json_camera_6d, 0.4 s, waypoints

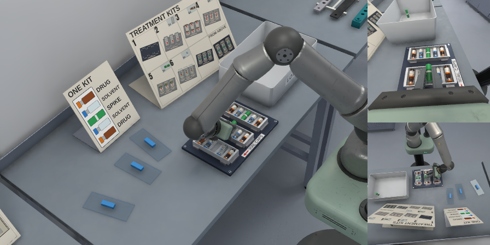R 152 8 1713, 52 -3 86, 78 42 -46, 14. Camera 1312, -6 -69 -72
{"arm": {"position": [0.152, 0.008, 1.713], "rotation": [0.345, -0.908, -0.236, 0.783, 0.418, -0.461], "gripper": 0.014}}

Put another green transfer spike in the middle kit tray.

{"arm": {"position": [0.152, 0.014, 1.719], "rotation": [0.345, -0.909, -0.235, 0.783, 0.417, -0.462], "gripper": 0.010}}
